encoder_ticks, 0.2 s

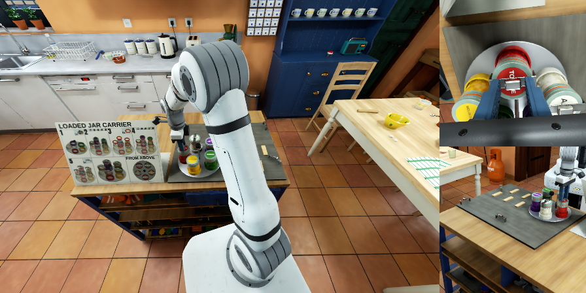R joints -16 26 105 0 49 -58, 552 145 131, 0 0 -100, 96 -27 0, 31. Torso joints 555. Camera 0 127 686, 65 -20 -73, -29 -96 0
1861,2341,3246,2048,2603,1388,31,555

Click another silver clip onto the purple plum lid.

1866,2326,3236,2049,2628,1383,42,555
